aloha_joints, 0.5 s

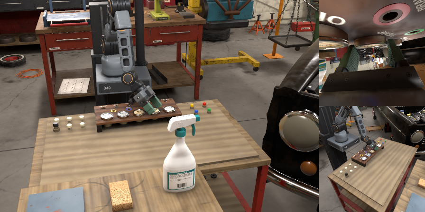R joints -10 33 130 119 34 20, 464 167 88, 40 57 -72, -83 56 -1, 63. Torso joints 528. Base. Camera 1925 -62 845, -88 15 -45, 17 98 0
[-0.180, 0.579, 2.267, 2.071, 0.591, 0.356, 0.67, 0.528, 0.000, 0.000, 0.000]

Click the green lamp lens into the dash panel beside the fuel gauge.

[-0.180, 0.581, 2.267, 2.075, 0.593, 0.352, 0.71, 0.528, 0.000, 0.000, 0.000]
